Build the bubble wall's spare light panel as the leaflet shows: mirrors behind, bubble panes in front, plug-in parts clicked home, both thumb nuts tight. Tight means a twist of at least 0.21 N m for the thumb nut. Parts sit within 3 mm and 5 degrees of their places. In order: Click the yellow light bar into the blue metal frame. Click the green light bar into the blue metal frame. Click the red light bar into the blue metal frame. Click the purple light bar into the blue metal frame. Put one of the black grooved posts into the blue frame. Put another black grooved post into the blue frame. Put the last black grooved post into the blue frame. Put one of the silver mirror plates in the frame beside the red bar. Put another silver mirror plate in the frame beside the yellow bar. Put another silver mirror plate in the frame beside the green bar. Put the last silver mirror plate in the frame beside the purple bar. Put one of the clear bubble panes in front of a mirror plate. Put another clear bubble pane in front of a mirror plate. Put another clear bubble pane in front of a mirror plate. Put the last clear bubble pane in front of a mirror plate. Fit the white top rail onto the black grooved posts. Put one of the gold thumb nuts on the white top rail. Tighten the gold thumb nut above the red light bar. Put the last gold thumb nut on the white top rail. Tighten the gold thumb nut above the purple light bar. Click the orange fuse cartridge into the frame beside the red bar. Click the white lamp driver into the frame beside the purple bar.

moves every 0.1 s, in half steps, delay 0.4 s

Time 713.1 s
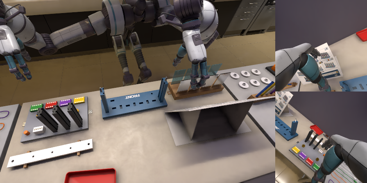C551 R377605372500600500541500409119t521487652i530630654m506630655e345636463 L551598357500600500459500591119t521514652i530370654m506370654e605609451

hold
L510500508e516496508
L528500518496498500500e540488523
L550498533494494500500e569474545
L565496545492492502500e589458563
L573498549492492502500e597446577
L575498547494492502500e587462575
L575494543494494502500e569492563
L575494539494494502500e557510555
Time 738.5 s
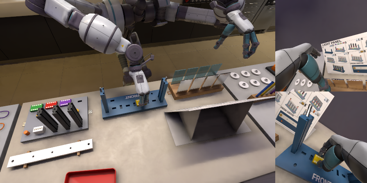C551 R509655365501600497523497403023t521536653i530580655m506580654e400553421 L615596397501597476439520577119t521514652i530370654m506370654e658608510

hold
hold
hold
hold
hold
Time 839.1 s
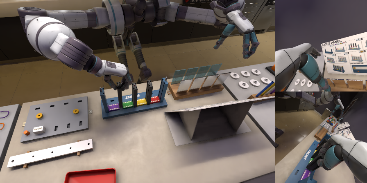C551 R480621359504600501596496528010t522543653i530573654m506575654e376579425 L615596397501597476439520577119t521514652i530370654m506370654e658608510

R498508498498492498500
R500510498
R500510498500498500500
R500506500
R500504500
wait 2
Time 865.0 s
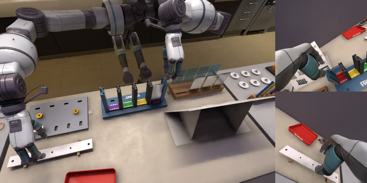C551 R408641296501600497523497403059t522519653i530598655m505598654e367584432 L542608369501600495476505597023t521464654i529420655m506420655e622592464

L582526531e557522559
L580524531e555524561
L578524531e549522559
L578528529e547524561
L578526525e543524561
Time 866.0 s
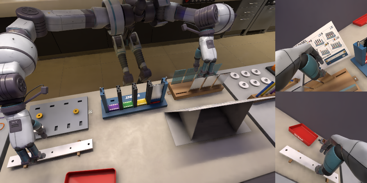C551 R408641296501600497523497403059t522519653i530598655m505598654e367584432 L583620384501600495476505597023t521464654i529420655m506420655e649603492

L502530502
L500518500
L500512500
L500508500
L500506498
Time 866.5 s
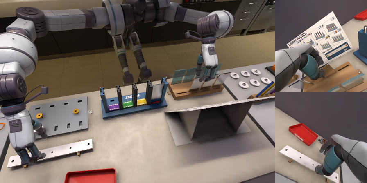C551 R408641296501600497523497403059t522519653i530598655m505598654e367583432 L588631387501600496476504597023t521464654i529420655m506420655e654610500

hold
hold
hold
Lt500496500i500504500m500503500
Lt500495499i500503499m500501500
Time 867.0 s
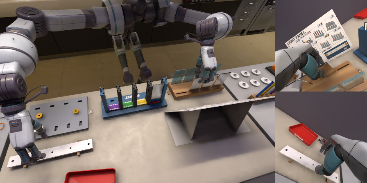C551 R408641296501600497523497403059t522519653i530598655m505598654e367583432 L588634387501600496476504597023t521464654i529420655m506420655e654612500

Lt500498500i500502500
Lt500498500i500502500m500501500
Lt500495498i500504499m500502499
Lt500497500i500503500m500503500
Lt500496500i500504500m500505500
Lt500498501i500503501
Lt500496500i500505500m500505500
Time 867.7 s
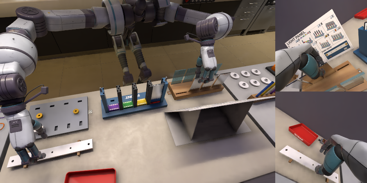C551 R408641296501600497523497403059t522519653i530598655m505598654e367583432 L588634387501600496476504597014t521459653i529425654m506423654e654612500

Lt500496500i500506500m500505500
Lt500495500i500506500m500505500
Lt500501500i500501500m500505500
Lt500496498i500504498m500501499
Lt501490496i500507497m500501498
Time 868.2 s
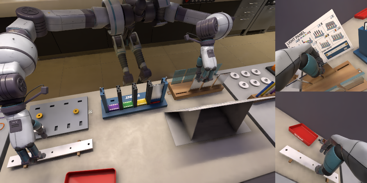C551 R408641296501600497523497403059t522519653i530598655m505598654e367583432 L588634387501600496476504597004t522454653i529430655m506429654e654612500

Lt501484495i500509497m500502498
Li500510496m500504498
hold
hold
L500494500
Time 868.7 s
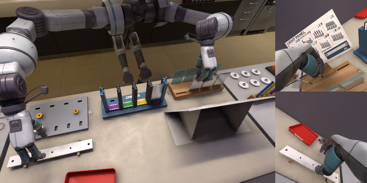C551 R408641296501600497523497403059t522519653i530598655m505598654e367583432 L588634387501600496476504597001t522453653i530433655m506431654e654612500

L500488500
L498480500
L500474500
L500462498
L500452498e496472494
L498440498e494464492
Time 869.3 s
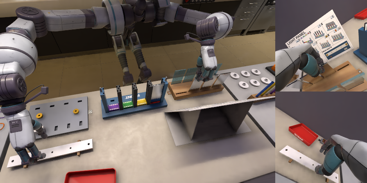C551 R408641296501600497523497403059t522519653i530598655m505598654e367583432 L588632387501600496476504597000t522453653i530433655m506432654e654611500

L498430498e492462490
L500418498
L504412498
L502410498
L502414498e486452488
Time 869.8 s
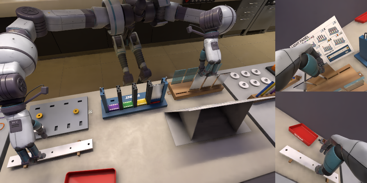C551 R408641296501600497523497403059t522519653i530598655m505598654e367583432 L588619387501600496476504597000t521453653i530433655m506431654e652603498

L494418498e482452486
L480424496e478458480
L460436489e470458470
L444450485
L430456483
